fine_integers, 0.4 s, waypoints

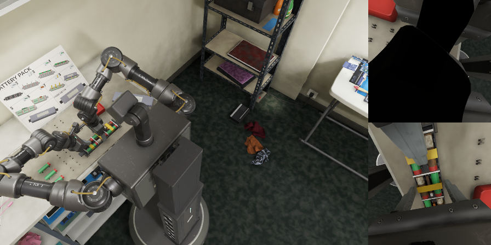R 430 6 897, 0 0 -100, 100 -3 0, 74. L 433 77 907, -2 -53 -85, -100 4 0, 0. Base. Camera -391 322 2172, 33 -43 -84, -79 -61 0
43020,603,89685,-22534,-21864,-7,7418,43317,7738,90720,18629,-19349,5408,0,0,0,0

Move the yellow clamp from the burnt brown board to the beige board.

43066,582,89165,-22533,-21861,40,7418,43332,7740,89971,18667,-19358,5353,25,18,0,0
